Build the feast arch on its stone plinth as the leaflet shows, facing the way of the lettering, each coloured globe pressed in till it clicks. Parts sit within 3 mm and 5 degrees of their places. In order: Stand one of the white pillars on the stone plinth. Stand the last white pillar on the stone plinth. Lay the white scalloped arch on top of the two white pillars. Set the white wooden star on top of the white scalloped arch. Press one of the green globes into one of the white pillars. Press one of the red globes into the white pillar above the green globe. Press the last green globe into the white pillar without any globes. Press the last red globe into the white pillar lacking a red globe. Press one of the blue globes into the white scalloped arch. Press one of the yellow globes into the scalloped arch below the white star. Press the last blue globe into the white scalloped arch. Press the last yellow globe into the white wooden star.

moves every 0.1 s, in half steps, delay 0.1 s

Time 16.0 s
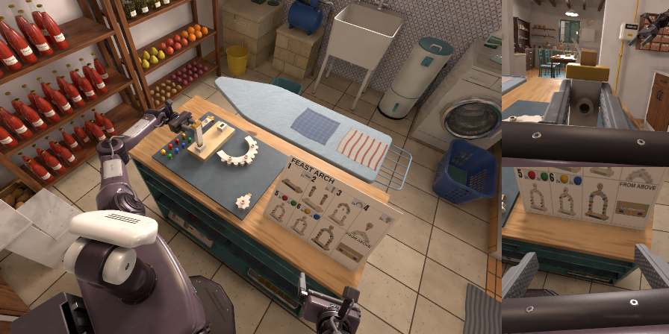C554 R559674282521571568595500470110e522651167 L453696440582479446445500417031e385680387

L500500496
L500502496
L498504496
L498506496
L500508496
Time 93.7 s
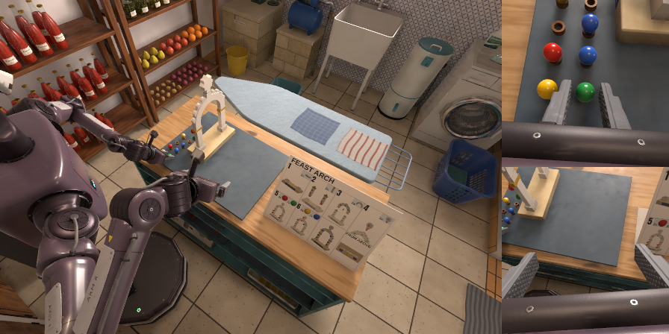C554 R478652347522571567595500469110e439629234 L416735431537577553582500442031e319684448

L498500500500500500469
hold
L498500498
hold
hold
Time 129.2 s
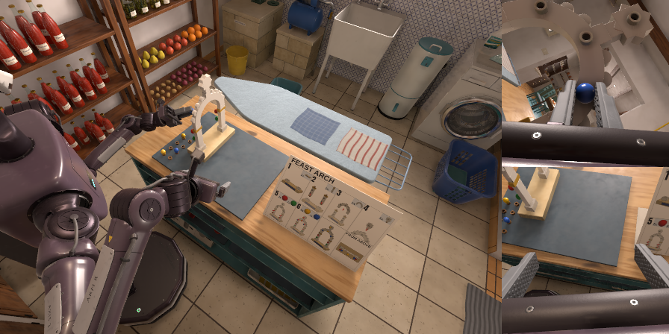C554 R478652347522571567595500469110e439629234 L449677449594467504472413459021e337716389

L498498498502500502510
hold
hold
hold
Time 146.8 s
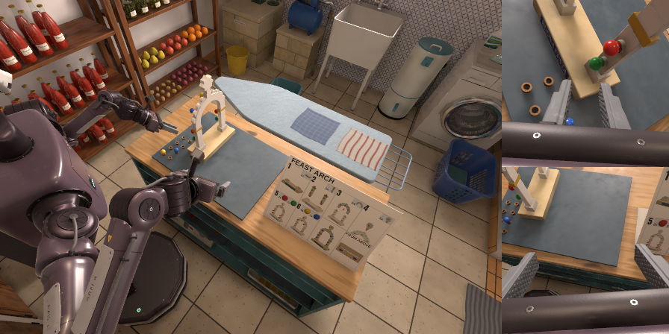C554 R478652347522571567595500469110e439628234 L425710444574565515542473413031e310703423

L472550472522504527500
L474550478522504527500
L481548485519502521500
L491546491513502515500
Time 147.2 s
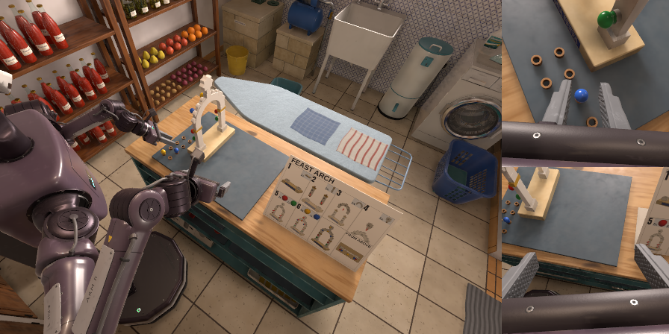C554 R478652347522571567595500469110e439628234 L420721439561575525543495410031e307702423

L500542498507502510500
L506536504e488496497
L504522504e490498497
L500506500e496500498
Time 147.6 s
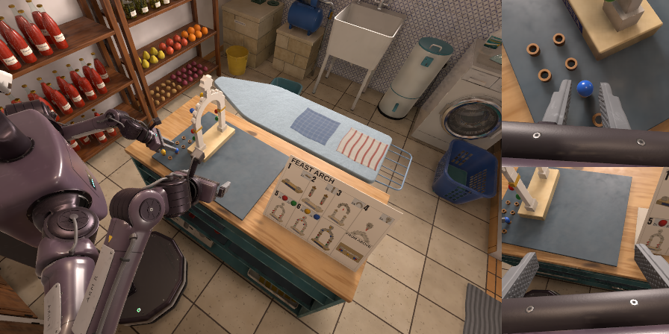C554 R478652347522571567595500469110e439628234 L421729439558577527542500409031e305701422

hold
hold
hold
hold
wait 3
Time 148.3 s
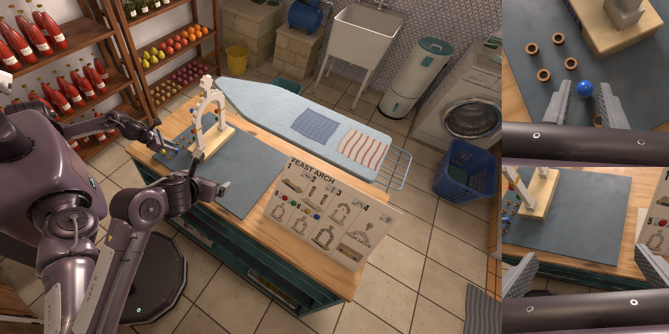C554 R478652347522571567595500469110e439629234 L421729439558577527542500409031e305701422

L502512500
L506522502
L506522504
L504518504502500500500
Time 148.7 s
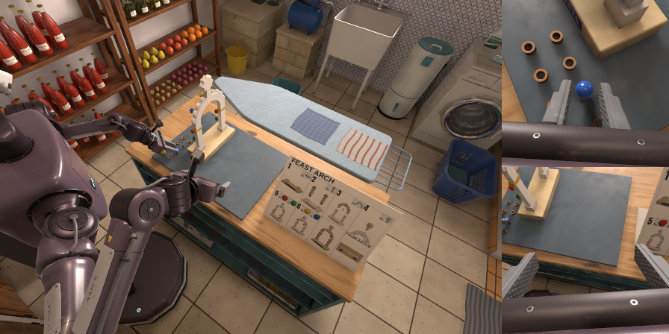C554 R478652347522571567595500469110e439629234 L423732439558577527542500409031e304700423

L504516502
L502514502
L500508502
hold
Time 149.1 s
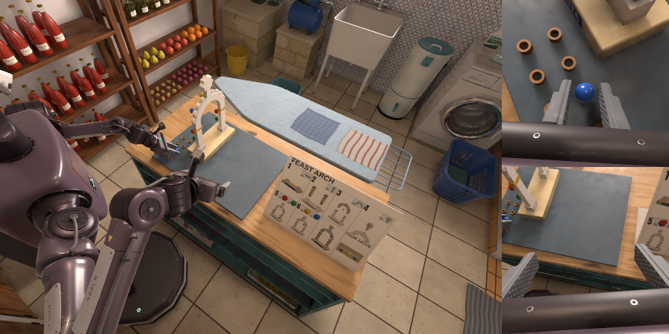C554 R478652347522571567595500469110e439629234 L424736440558577527542500409031e304699424

hold
L498498498500500500469
hold
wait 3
L498500500
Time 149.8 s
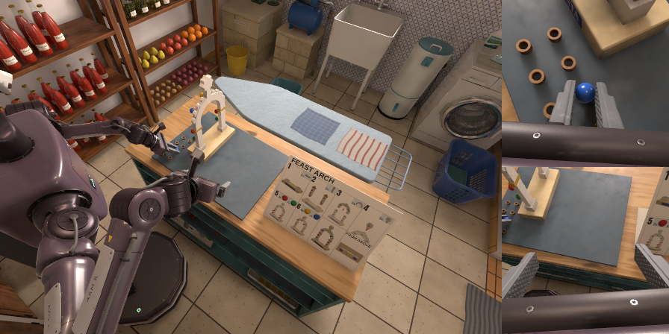C554 R478652347522571567595500469110e439628234 L424736440558577527542500409021e304699424

L498498500
L498490500
L500480500
L498472500
L498468500
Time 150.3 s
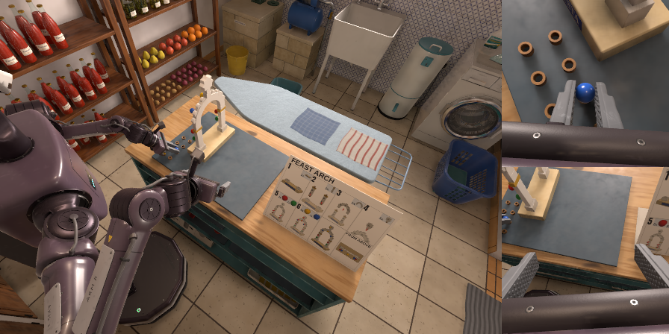C554 R478652347522571567595500469110e439629234 L424733440558577527542500409021e306700424

L498466498e529524486
L498468498
L498480500
hold
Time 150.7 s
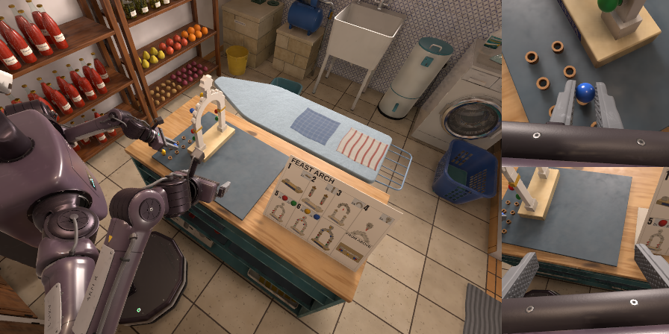C554 R478652347522571567595500469110e439629234 L424726440558576527542500409021e311704422

L498498500
L498498500
hold
L500498502498500498500
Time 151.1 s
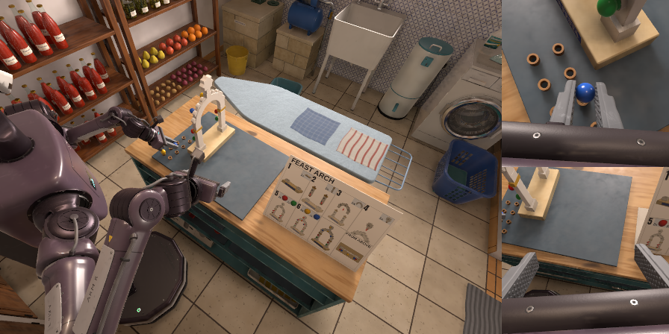C554 R478652347522571567595500469110e439629234 L424725440558577527542500409021e312704421

L507488510493498492500
L517476521489498487500
L526466534483496479500
L531458542478494475500
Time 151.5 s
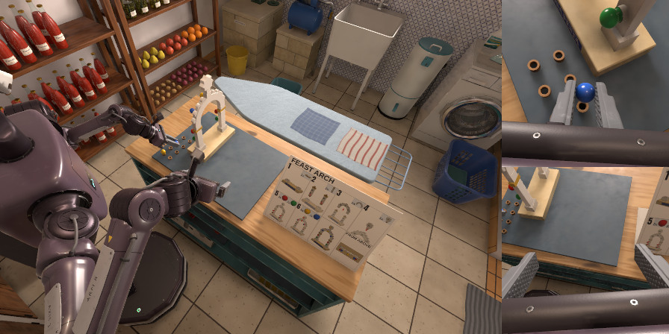C554 R478652347522571567595500469110e439629234 L427722443563574523543492410021e314705422

L531454546476494474500e526506504
L531452548476496472500e528506504
L529450548476496472500e528504506
L529450546476496472500
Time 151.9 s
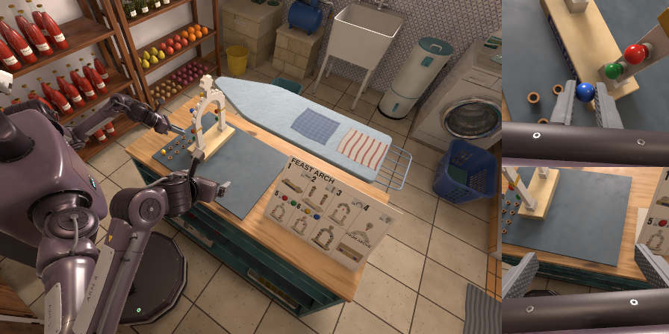C554 R478652347522571567595500469110e439629234 L434712454577563513542466416021e320706424

L529452546476496470500
L529454544478496469500
L529454544480498469500
L529454544480498469500
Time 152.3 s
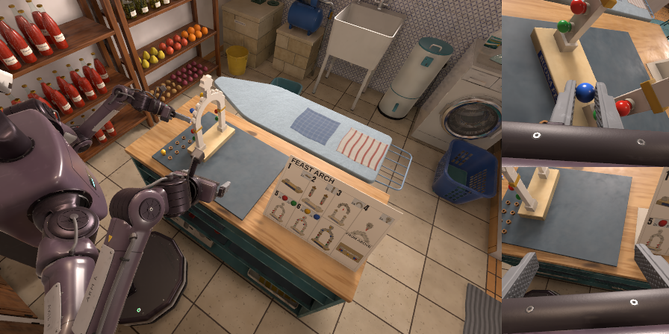C554 R478652347522571567595500469110e439628234 L441702464589546506534443425021e326707425

L527456542478498469500e540506499
L527458540480498467500
L527458536482498467500
L524460534482498467500
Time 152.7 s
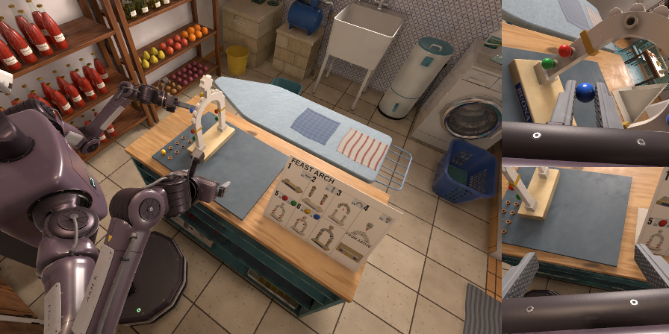C554 R478652347522571567595500469110e439628234 L448692473597523501519426436021e334707425

L522462533482498467500
L522464529484498467500
L524464524484498467500
L523468518484498467500
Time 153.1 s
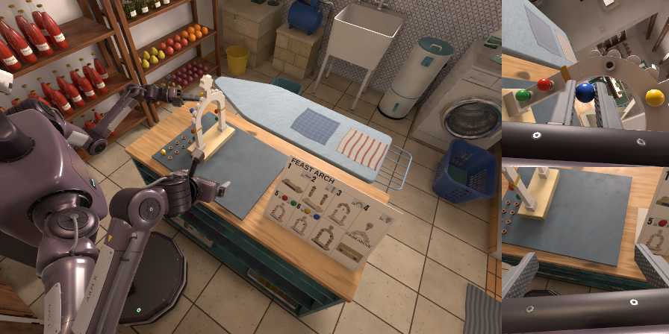C554 R478652347522571567595500469110e439628234 L453685480600502500502416445021e340708424

L523472512486498465500e547504481
L523476506488498467500
L524480500488498473500
L528484492491498481500
